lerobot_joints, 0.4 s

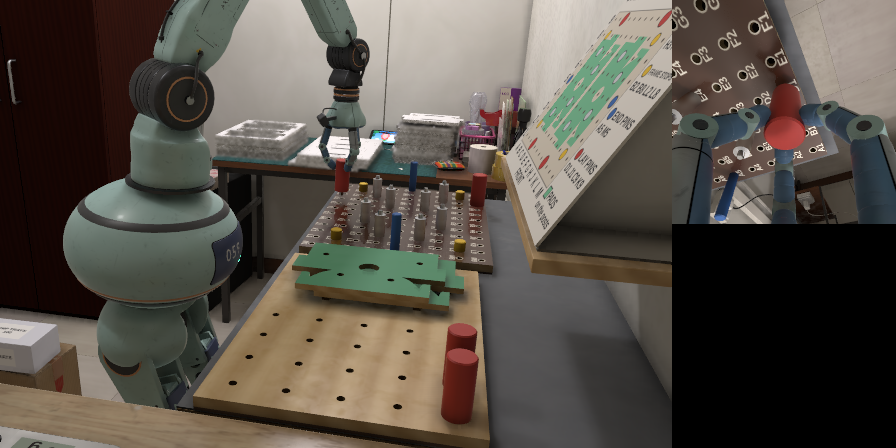R joints -52 23 119 -6 36 -69, 260 335 982, 0 0 -100, -58 81 0, 27, tips 0 -21 145, 19 12 146, -17 10 145. Torso joints 320. Base. Camera 500 -1054 1311, -17 93 -32, 98 19 3
{"j1.pos": -52.1, "j2.pos": 22.8, "j3.pos": 118.6, "j4.pos": -5.5, "j5.pos": 36.3, "j6.pos": -69.3, "grip.pos": 19, "thumb_x.pos": 0.0, "thumb_y.pos": -21.3, "thumb_z.pos": 145.3, "index_x.pos": 19.4, "index_y.pos": 12.0, "index_z.pos": 145.8, "middle_x.pos": -17.2, "middle_y.pos": 9.9, "middle_z.pos": 145.4, "t1.pos": 320.2, "forward.pos": 0.0, "left.pos": 0.0, "turn_left.pos": 0.0}

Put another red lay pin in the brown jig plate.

{"j1.pos": -52.6, "j2.pos": 23.2, "j3.pos": 118.6, "j4.pos": -7.2, "j5.pos": 36.1, "j6.pos": -67.4, "grip.pos": 8, "thumb_x.pos": 0.0, "thumb_y.pos": 6.0, "thumb_z.pos": 129.7, "index_x.pos": -15.3, "index_y.pos": -9.1, "index_z.pos": 119.9, "middle_x.pos": 16.6, "middle_y.pos": -7.5, "middle_z.pos": 120.4, "t1.pos": 320.2, "forward.pos": 0.0, "left.pos": 0.0, "turn_left.pos": 0.0}
